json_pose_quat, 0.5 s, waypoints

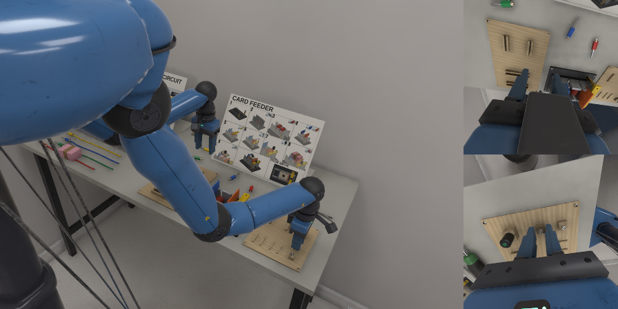R 476 -448 34, 0 0 -100, -100 1 0, 22. L 592 -10 172, 0 0 -100, 0 -100 0, 50. Base. Camera -264 -582 855, 73 39 -57, 50 -86 5
{"right": {"position": [0.476, -0.448, 0.034], "rotation": [0.002, 0.705, -0.709, 0.000], "gripper": 0.022}, "left": {"position": [0.592, -0.010, 0.172], "rotation": [0.000, 1.000, -0.002, -0.001], "gripper": 0.050}, "base": [0.000, 0.000, 0.000]}

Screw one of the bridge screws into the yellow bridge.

{"right": {"position": [0.476, -0.447, 0.032]}, "left": {"rotation": [0.000, 1.000, -0.002, -0.002]}}
